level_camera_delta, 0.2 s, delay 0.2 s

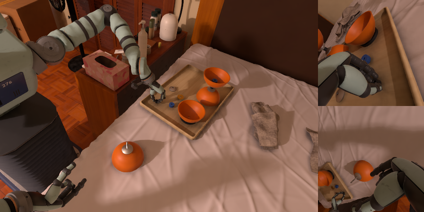R -164 484 188, 52 0 85, 15 98 -10, 45, tips 13 0 105, 13 78 106, 5 37 63. L 49 665 645, -1 100 0, -98 -1 20, 9, tips 13 -27 105, 18 -49 105, 3 -49 105. Base. Camera 687, 7 74 67, 100 -9 0

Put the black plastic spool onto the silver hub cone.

R500500500500500500499t500501500i500500500m500500500 L499490500500500500491t500494499i500504499m500502499
